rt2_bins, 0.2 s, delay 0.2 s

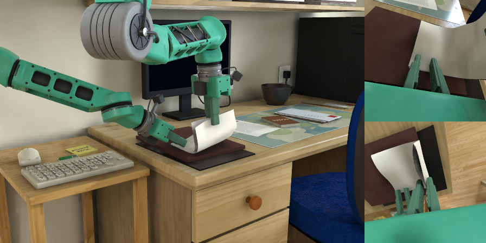R 199 -324 89, 3 -8 -100, -74 -68 3, 9. L 247 -233 24, 57 -62 -53, -73 -68 0, 22. Base. Camera -870 -393 360, 96 14 -23, 14 -99 0

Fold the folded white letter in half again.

0 128 127 128 120 119 128 231 128 128 128 128 128 128 201 128 128 128
